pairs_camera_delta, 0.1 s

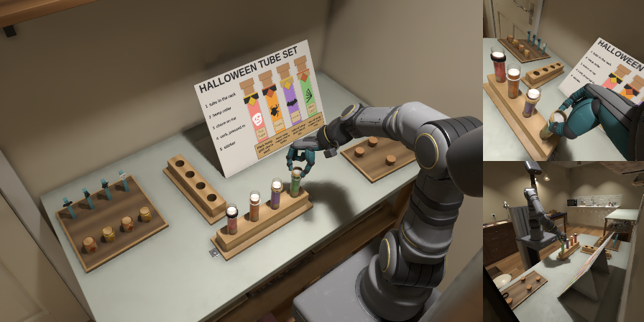R 146 23 1061, -16 84 52, -76 -44 47, 14, tips 13 20 104, 13 56 105, 6 38 53. Base. Camera 960, 0 -67 -74

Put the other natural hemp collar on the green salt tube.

position x=+0 y=+6 z=+6 rotation rx=+0.1 ry=+0.0 rz=+0.0 grip=-14 thumb thumb_x=+2 thumb_y=+17 thumb_z=-5 index index_x=+2 index_y=-17 index_z=-6 middle middle_x=+0 middle_y=+0 middle_z=+0 | base forward=+0 left=+0 turn_left=+0.0
